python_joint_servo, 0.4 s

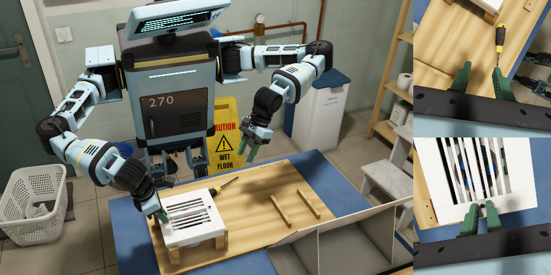R joints 95 32 -89 81 -80 73 -48, 531 -122 131, -3 34 -94, 100 7 0, 16. L joints 120 61 -111 127 -82 56 -7, 389 190 196, 14 -39 -91, -94 -35 1, 40. Torso joints 501. Base. Camera 1322 -148 988, -79 17 -59, 24 97 -3
right.servo_j([1.653, 0.567, -1.557, 1.421, -1.403, 1.266, -0.832])
right.gripper.move(0.016)
left.servo_j([2.095, 1.067, -1.943, 2.209, -1.439, 0.983, -0.127])
left.gripper.move(0.040)
torso.move(0.501)
base.move(0.000, 0.000, 0.000)

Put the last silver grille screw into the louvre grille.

right.servo_j([1.672, 0.571, -1.547, 1.431, -1.393, 1.286, -0.821])
right.gripper.move(0.023)
left.servo_j([2.096, 1.067, -1.943, 2.211, -1.439, 0.983, -0.126])
